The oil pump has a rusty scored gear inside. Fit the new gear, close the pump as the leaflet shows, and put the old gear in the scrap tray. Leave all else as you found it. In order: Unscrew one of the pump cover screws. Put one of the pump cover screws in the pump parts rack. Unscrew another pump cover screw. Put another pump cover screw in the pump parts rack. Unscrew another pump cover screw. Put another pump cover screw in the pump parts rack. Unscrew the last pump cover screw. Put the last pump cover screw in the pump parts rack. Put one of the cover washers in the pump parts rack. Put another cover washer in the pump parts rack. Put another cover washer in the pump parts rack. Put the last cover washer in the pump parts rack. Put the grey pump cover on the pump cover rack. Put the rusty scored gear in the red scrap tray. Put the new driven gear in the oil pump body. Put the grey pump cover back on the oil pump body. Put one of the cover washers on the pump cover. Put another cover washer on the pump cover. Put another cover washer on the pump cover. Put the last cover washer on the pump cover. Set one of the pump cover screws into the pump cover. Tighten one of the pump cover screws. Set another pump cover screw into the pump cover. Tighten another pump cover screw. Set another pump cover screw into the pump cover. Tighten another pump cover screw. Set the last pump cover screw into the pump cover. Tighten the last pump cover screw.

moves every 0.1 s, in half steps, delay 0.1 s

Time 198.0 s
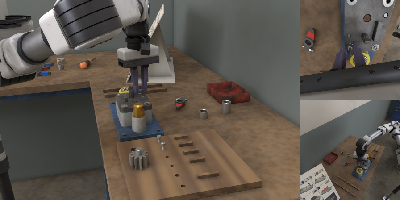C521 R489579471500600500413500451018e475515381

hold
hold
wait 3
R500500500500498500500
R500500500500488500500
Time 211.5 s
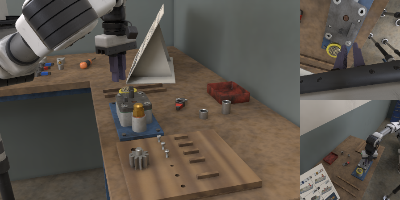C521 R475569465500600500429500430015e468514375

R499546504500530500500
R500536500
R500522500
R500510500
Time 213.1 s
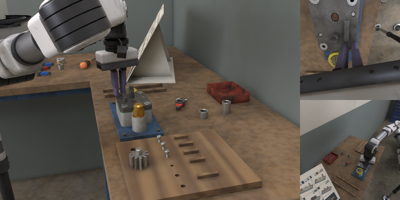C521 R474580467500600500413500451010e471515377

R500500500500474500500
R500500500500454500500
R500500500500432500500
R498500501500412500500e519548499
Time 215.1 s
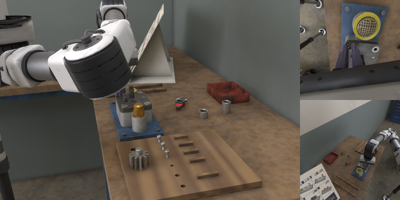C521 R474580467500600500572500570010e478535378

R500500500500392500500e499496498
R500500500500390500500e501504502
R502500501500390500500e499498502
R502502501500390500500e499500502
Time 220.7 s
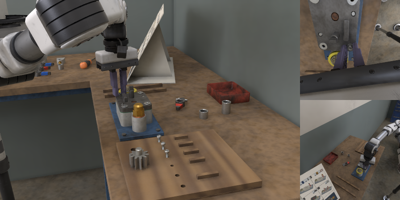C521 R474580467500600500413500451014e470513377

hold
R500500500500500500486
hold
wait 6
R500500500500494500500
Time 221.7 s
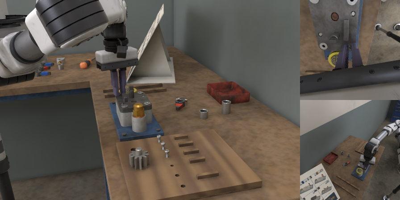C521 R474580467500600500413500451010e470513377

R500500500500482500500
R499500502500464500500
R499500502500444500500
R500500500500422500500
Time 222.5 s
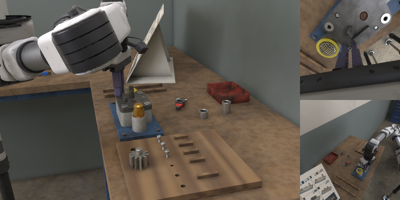C521 R474580467500600500484500401010e474524376

R500500500500390500500e517552505
R499500502500390500500e519554507
R499500502499392502500e509520505
R499500502499392502500e504504501
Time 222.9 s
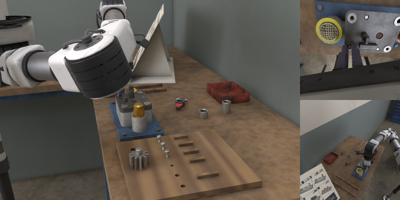C521 R474580467500600500560500420010e478535377

R499500502500390500500e499492498
R499500502502390501500e498500499
R499500502502390501500e498502499
R499500502502390501500e498500499
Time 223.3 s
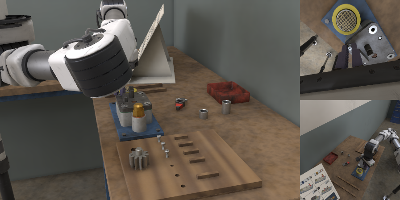C521 R474580467500600500599500487010e478534378

R499500502500392500500e504510501
R499500502500392500500e500500500
R499500502499390502500e502502501
R499500502501390502500e497490497
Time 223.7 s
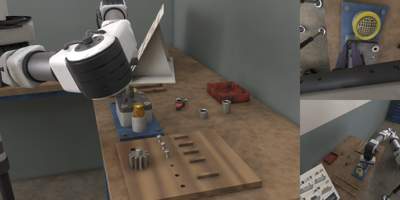C521 R474580466500600499572500569010e478535378

R499498502502390501500e500504500
R498500501500390500500e500496500
R498500501500390500500e501502502
R498500501500392500500e501504498
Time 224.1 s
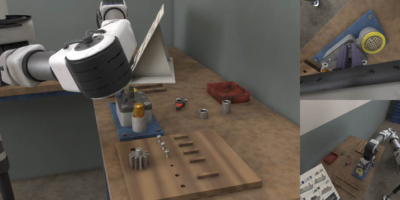C521 R474580466500600499510501599010e478535378

R500500500499392502500e500502500
R500500500499390502500e498496499
R500500500500390500500e498494499
R500500500500396500500e504510501
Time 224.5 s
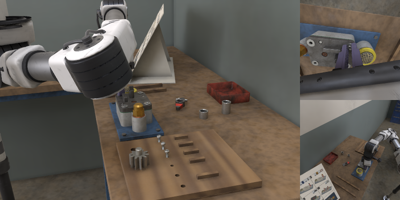C521 R474580467500600499436500577010e478535378

R500500500500408500500e509526507
R500500500500426500500e509530507
R500500500500448500500e507522506
R499500502500470500500e505512504
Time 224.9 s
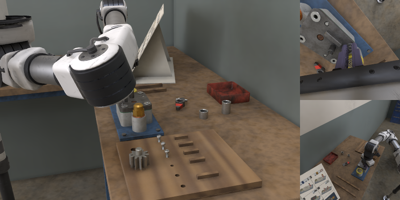C521 R474580467500600500403500525010e479539378

R500500500500488500500
hold
R500500500500500500500
hold
R500500500500500500514
R500500500500500500505
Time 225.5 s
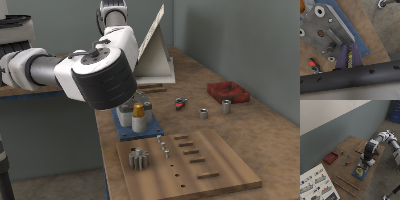C521 R474580467500600500401500517010e480540379

hold
hold
R500500500500506500500
R500500500500516500500
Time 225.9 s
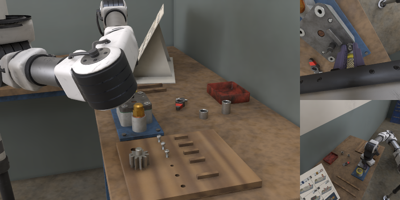C521 R474580467500600500401500517015e480540379

R500500500500536500500
R500500500500558500500
R500500500500578500500
R500500500500594500500
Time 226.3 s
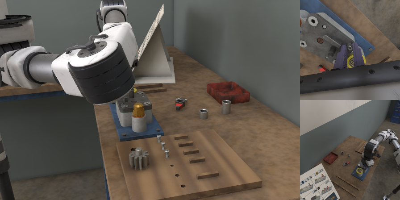C521 R474580467500600500412501547015e479537378

R499500502500606500500
R500500500502610501500e479448492
R500500500502610501500
R500500500500608500500
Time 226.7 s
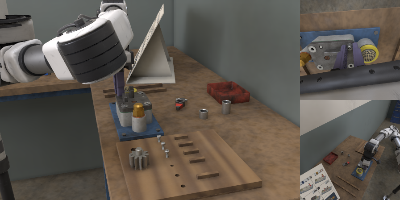C521 R474580467500600500479500598015e475525376

R500500500500608500500
R500500500500610500500
R500500500500610500500e485474500
R500500500500608500500e490484499
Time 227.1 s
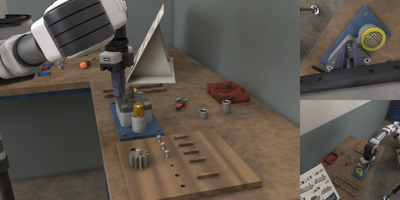C521 R474580467500600499547501588015e472517377

R500498500500608500500e499500498
R500498500500610500500e499498498
R500500500500610500500e502508499
R500500500500610500500e498496499
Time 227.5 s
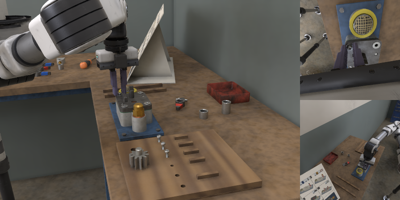C521 R474580467499600500596501528015e471516377

R500500500501608498500e501502498
R501502498500608500500e502506499
R500502500500610500500e502506499
R500500500500610500500e499498502
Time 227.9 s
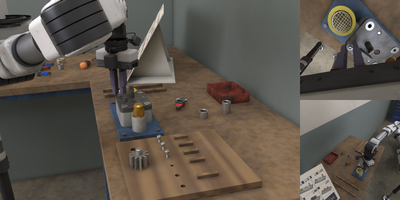C521 R474580467500600500587501451015e471517376

R500500500500608500500e499498502
R500500500500610500500e499496502
R500500500500610500500e499498502
R498500499500608500500e504508501
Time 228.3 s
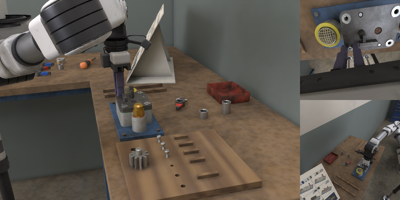C521 R474580467500600500525500403015e471516376

R500500500500608500500e499500502
R500500500500610500500e499502502
R500500500500604500500e498496501
R500500500500592500500e491480502
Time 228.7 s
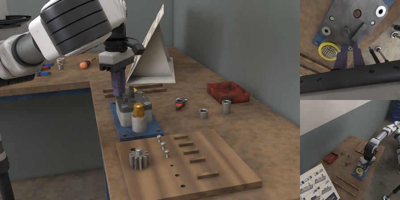C521 R474580467500600500449500414015e471516376

R500500500500574500500e486468504
R500500500500552500500e489474503
R500500500500530500500
R500500500500514500500
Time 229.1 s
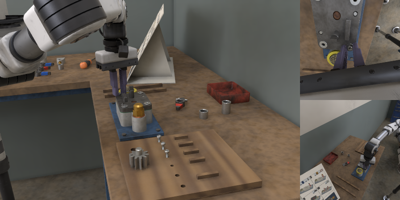C521 R474580467500600500415500448015e469512377

hold
hold
R500500500500498500485
hold
hold
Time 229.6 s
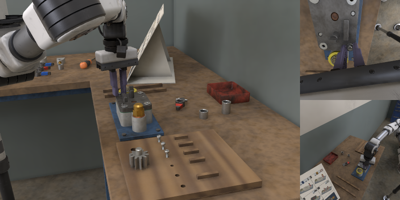C521 R474580467500600500413500451015e468511377

hold
hold
hold
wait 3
R500500500500490500500
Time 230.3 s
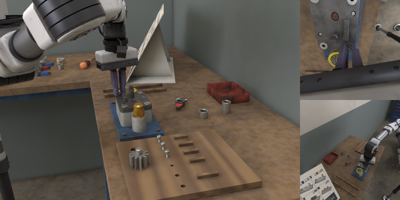C521 R474580467501600500413500450010e469511377

R500500500500476500500
R500500500500452500500
R500500500500432500500
R500500500500412500500e521548498
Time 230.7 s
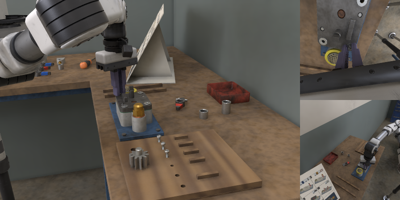C521 R474580467501600500428500430010e470513377

R500500500500400500500e525556501
R500500500500392500500e522554502
R500500500500390500500e520552503
R500500500500390500500e517550505
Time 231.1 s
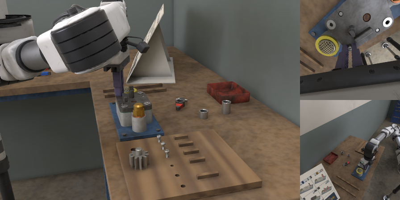C521 R474580467500600500494500400010e474524376

R500500500500392500500e517550507
R500500500500392500500e517548507
R500500500500392500500e507522504
R500500500500390500500e501506502
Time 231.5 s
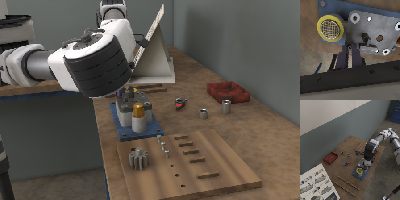C521 R474580467500600500567500426010e478534377

R500500500500390500500e498494501
R499500502500390500500e500496500
R499500502500392500500e503506503
R499500502499392502500e502500501
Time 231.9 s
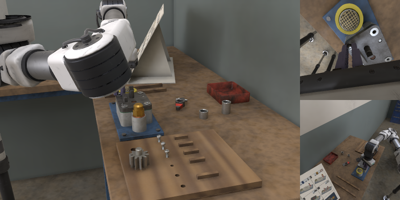C521 R474580466500600500600500506010e478535377

R499500502499390502500e504508501
R499500502500390500500e498496499
R499500502502390501500e499502502
R499500502502390501500e497492497
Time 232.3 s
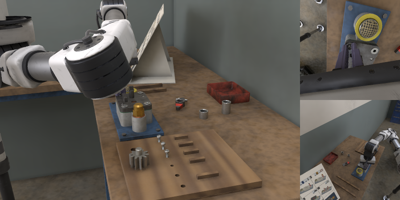C521 R474580466500600499572500569010e478535378

R498500501500390500500e502502501
R498500501500392500500e500500500
R498500501499390502500e500502500
R498500501499390502500e502508499
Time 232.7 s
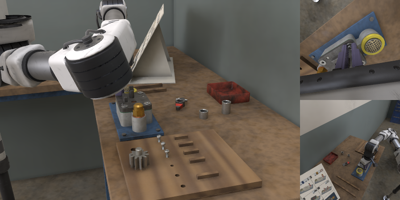C521 R474580466500600500491500600010e478535377

R498500499499390502500e500500500
R498502499500392500500e499498502
R498502499500394500500e496490499
R498502499499402502500e502504501
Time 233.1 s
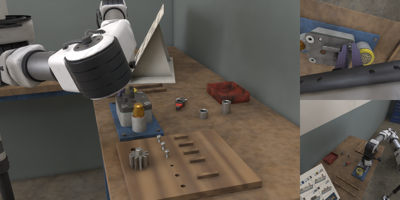C521 R474580467501600500423500563010e478534377

R498502499499414502500
R498502499500436500500
R498502499500458500500
R498502499500478500500
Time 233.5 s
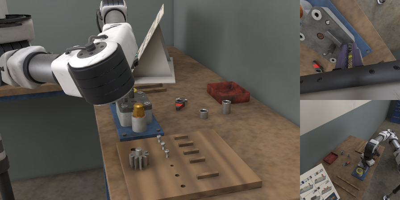C521 R474580467501600500403500522010e479538378

hold
hold
R498502499498502501514
R498502499498502501505
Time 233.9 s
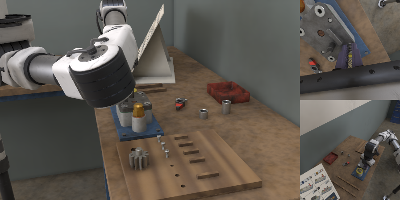C521 R474580467501600500401500516010e479539378

hold
hold
R500500500500502500500
R500498500500512500500
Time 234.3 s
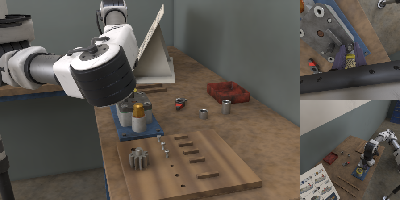C521 R474580467500600499401500516015e480539378

R500498500500526500500
R500500500500546500500
R500500500500568500500
R500498500500588500500
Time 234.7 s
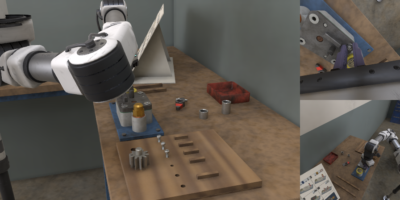C521 R474580467500600499409500540015e479537378

R500498500501602498500e481452493
R500500500501608498500e479448492
R500500500502608501500e479448494
R502500501502608501500e478448496
